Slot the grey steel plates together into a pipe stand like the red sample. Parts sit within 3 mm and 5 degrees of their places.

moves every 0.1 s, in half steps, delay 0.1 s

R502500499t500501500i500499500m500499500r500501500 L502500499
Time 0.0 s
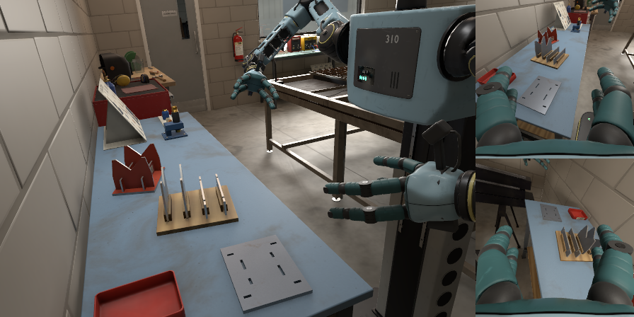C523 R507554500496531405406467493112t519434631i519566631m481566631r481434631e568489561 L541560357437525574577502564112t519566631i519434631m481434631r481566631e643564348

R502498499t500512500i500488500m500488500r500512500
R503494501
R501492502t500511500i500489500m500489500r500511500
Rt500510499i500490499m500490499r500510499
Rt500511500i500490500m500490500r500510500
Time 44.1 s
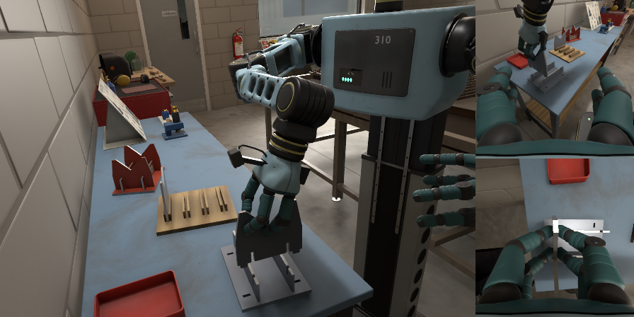C523 R501581363462592490472499596000t519493630i519507631m481507631r481493631e504530445 L564560353417524549551502586112t519566631i519434631m481434631r481566631e663564378

hold
R500508504
hold
hold
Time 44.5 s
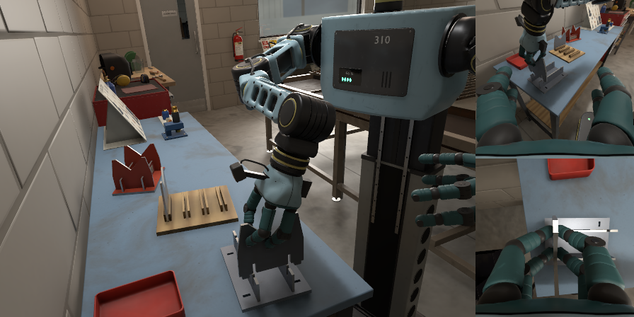C523 R501586363462592490473499596000t519493630i519507631m481507631r481493631e506532444 L564560353417525549551502586112t519566631i519434631m481434631r481566631e663564378

hold
hold
hold
R500496507
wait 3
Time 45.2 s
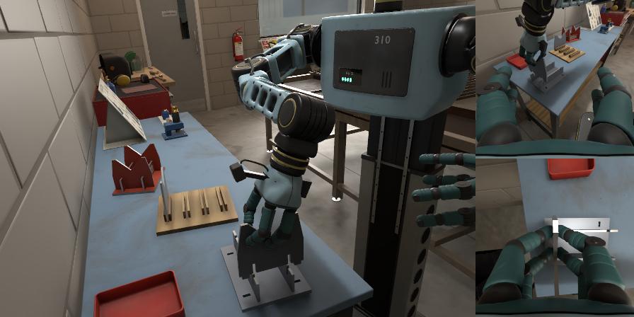C523 R501586363462592490472499596000t519493630i519507631m481507631r481493631e505532444 L564560353417524549551502586112t519566631i519434631m481434631r481566631e663564378

Rt500523486m500463470r500536471
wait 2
R499498503502502499500
R498500501503504498500
R500504500506506498500
R501506502
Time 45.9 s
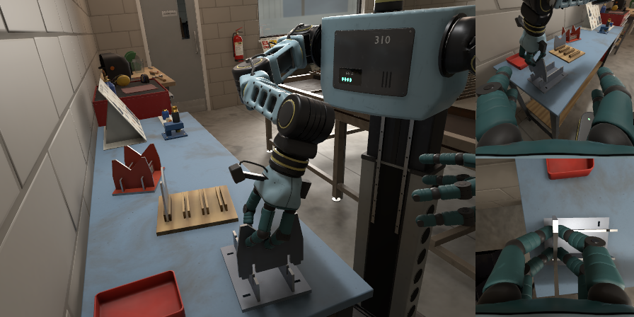C523 R501586363462592491474498596000t519493630i519507631m481507631r481493631e506532443 L564560353417525549551502586112t519566631i519434631m481434631r481566631e663564378

R502508503
R500510504
R500510504
R500510504
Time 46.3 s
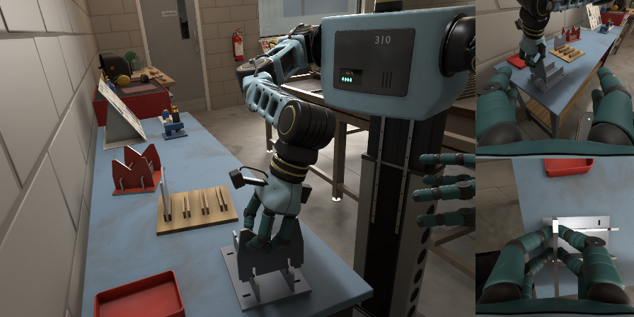C523 R501589363462592494475497597000t519493630i519507631m481507631r481493631e508533442 L564560353417525549551502586112t519566631i519434631m481434631r481566631e663564378

R500508504
R502508503
R502508503
R502510503
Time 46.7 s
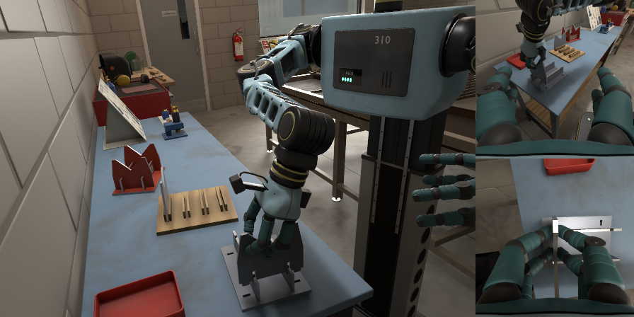C523 R501591363462592494475497597000t519493630i519507631m481507631r481493631e508534442 L564560353417525549551502586112t519566631i519434631m481434631r481566631e663564378

R500510504
R500510504
R500510504
R502510503
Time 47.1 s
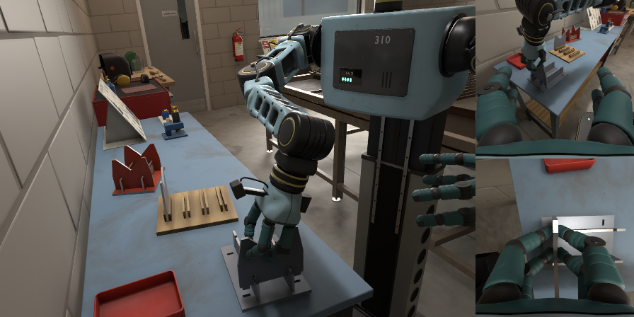C523 R501593363462592493475497597000t519493630i519507631m481507631r481493631e509535442 L564560353417525549551502586112t519566631i519434631m481434631r481566631e663564378

R502510503
R502508503
R502508503
R502508503t500522487i501462469
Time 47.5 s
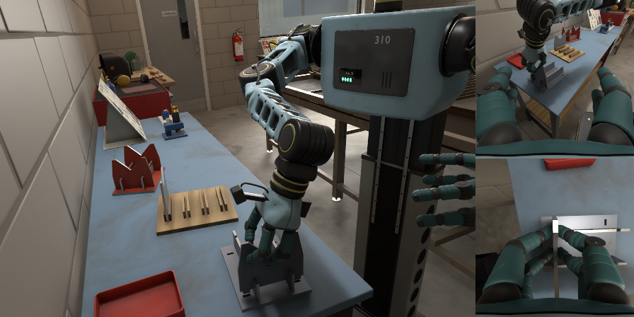C523 R501596363462592494475497597000t519493630i519507631m481507631r481493631e509536442 L564560353417525549551502586112t519566631i519434631m481434631r481566631e663564378

R500510504
R500510504
R500510504
R502508503
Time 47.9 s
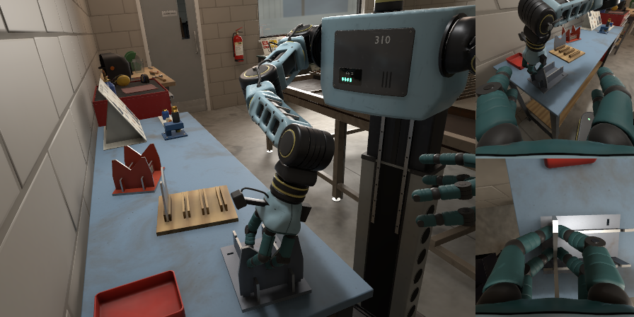C523 R501598363462592493475497597000t518493630i519507631m481507631r481493631e510537442 L564560353417525549551502586112t519566631i519434631m481434631r481566631e663564378

R502506503
hold
hold
R500500504t500517491i501469479m501470479r501529480
Rt500506498i500488495m500489495r500511495
